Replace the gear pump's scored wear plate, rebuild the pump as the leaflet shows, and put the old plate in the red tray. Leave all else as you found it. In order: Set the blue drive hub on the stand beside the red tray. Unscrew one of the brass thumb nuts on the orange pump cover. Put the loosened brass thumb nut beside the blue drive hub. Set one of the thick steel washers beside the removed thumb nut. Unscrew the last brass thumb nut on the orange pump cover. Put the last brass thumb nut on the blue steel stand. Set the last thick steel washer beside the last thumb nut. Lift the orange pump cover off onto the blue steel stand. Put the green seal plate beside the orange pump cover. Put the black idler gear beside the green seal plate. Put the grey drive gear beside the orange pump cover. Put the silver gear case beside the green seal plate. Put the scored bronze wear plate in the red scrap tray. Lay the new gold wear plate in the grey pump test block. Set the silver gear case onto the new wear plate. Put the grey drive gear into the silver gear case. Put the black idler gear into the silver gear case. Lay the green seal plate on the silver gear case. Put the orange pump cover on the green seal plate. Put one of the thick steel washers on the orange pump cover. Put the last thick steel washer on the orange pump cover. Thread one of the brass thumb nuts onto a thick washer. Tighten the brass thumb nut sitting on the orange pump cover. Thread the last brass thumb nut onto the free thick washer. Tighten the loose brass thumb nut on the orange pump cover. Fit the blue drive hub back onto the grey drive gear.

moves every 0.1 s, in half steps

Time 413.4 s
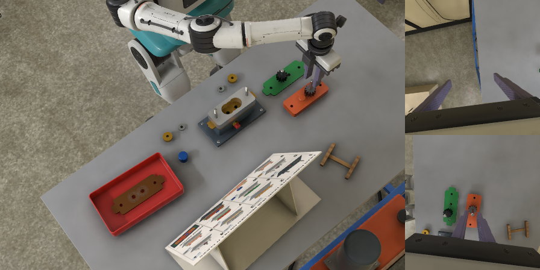C564 R561891483499600500562500422026e488831485 L630881559500600499425499434128e581811615

R498542499
R500530500
R502520501
R500510500
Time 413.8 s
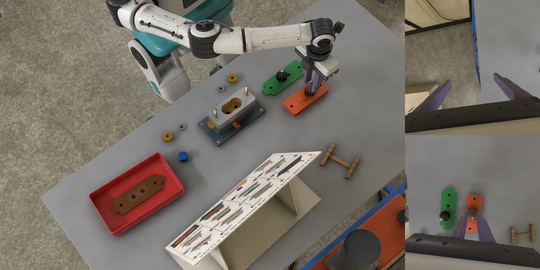C564 R562897484500600500562500422026e487833482 L630881559500600499425499434128e581811615

hold
hold
R500500500
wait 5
R500506500
R500512500
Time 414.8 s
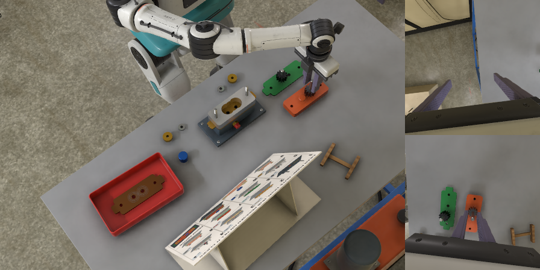C564 R561898483500600500562500422026e487834482 L630881559500600499425499434128e581811615

R500514500
R500512500
R500508500
hold
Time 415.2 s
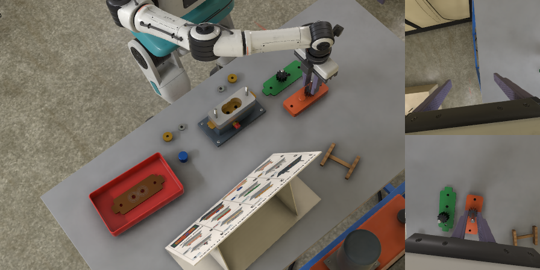C564 R561901483500600500562500422026e487835481 L630881559500600499425499434128e581811615

hold
hold
R500500500500500500474
hold
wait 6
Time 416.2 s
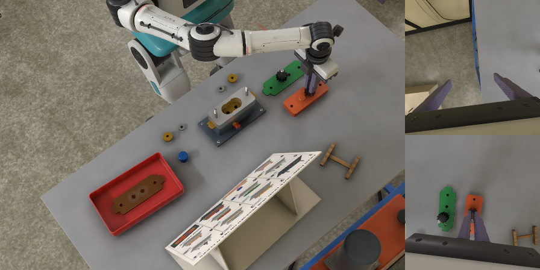C564 R561901483500600500562500422010e487835481 L630881559500600499425499434128e581811615

hold
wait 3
R502492501
R502486501
R500480500
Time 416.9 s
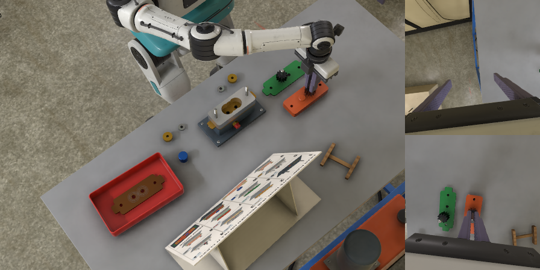C564 R562899483500600500562500422009e487835482 L630881559500600499425499434128e581811615

R500480500
R500480500
R500478500
R501472498
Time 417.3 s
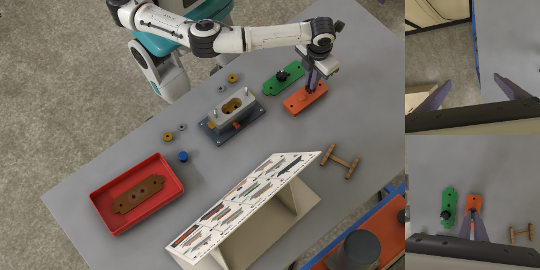C564 R562895483500600500562500422009e487833483 L630881559500600499425499434128e581811615

R501462498
R500448500
R499436502
R497428501
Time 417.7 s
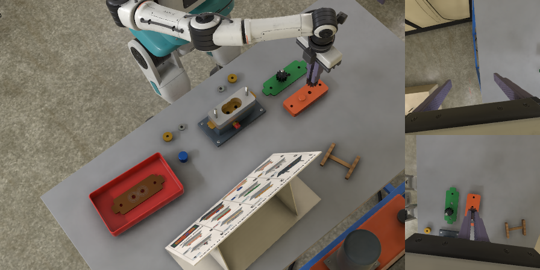C564 R562884483500600500562500422009e488828486 L630881559500600499425499434128e581811615

R496426499
R491426496
R480430494
R457446488
